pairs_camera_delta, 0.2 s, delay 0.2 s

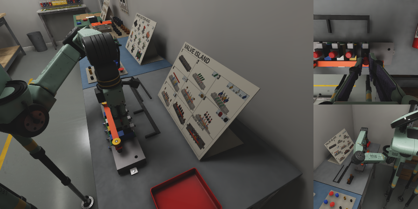R -125 51 548, 6 77 64, 41 57 -72, 15. Base. Camera 517, -6 -77 -64

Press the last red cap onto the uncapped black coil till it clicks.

position x=+2 y=+0 z=+3 rotation rx=+0.0 ry=-0.1 rz=+0.1 grip=-7 | base forward=+0 left=+0 turn_left=+0.0
